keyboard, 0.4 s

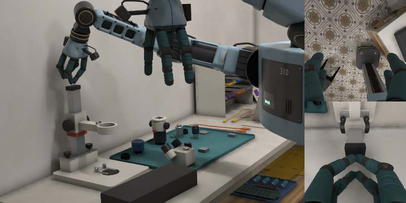R -284 242 1609, -33 92 22, -57 -1 -82, 0, tips 18 -5 131, 19 7 131, -19 6 131, -19 -6 131. L 21 137 913, 0 100 0, -28 0 96, 112, tips 19 66 131, 19 -66 131, -19 -66 131, -19 66 131. Base. Camera 567, -1 20 98, 100 5 0

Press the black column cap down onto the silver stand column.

R> a1 f5 w1 thumb 0 16 -12 index 0 -20 -20 middle 0 -20 -21 ring 0 20 -21
